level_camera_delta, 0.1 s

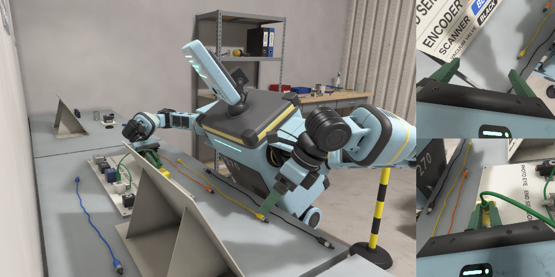R -204 420 1118, 60 55 -58, -69 -1 -72, 16. L 160 319 625, -39 88 26, 55 -1 84, 110. Base. Camera 1354, 0 27 96, 100 -1 0

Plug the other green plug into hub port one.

R500507500501500500484 L500500500 B500500500
